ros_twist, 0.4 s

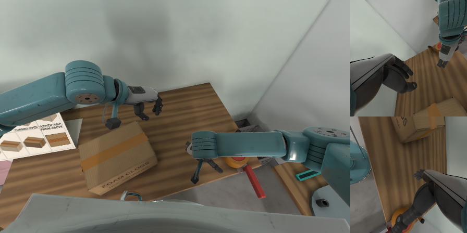R 306 -101 929, -10 -57 -82, 64 59 -49, 96, tips 15 -36 106, 21 130 107, 4 131 108. L 384 105 1113, 5 -5 -100, -68 73 -7, 21, tips 15 -29 124, 21 -65 126, 4 -65 125. Base. Head 4 54. Camera 102 5 1497, 59 4 -81, 7 -100 0

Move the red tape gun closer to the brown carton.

right_twist: {linear: {x: 0.078, y: 0.027, z: 0.043}, angular: {x: 0.44, y: -0.33, z: -0.86}}
right_gripper: {position: 0.096}
right_thumb: {thumb_x: 0.000, thumb_y: 0.000, thumb_z: 0.000}
right_index: {index_x: 0.000, index_y: 0.000, index_z: 0.000}
right_middle: {middle_x: 0.000, middle_y: 0.000, middle_z: 0.000}
left_twist: {linear: {x: 0.000, y: 0.000, z: 0.000}, angular: {x: 0.00, y: 0.00, z: 0.00}}
left_gripper: {position: 0.022}
left_thumb: {thumb_x: 0.000, thumb_y: 0.000, thumb_z: 0.000}
left_index: {index_x: 0.000, index_y: 0.000, index_z: 0.000}
left_middle: {middle_x: 0.000, middle_y: 0.000, middle_z: 0.000}
cmd_vel: {linear: {x: 0.000, y: 0.000}, angular: {z: 0.000}}
head: {pan: 0.00, tilt: 0.00}
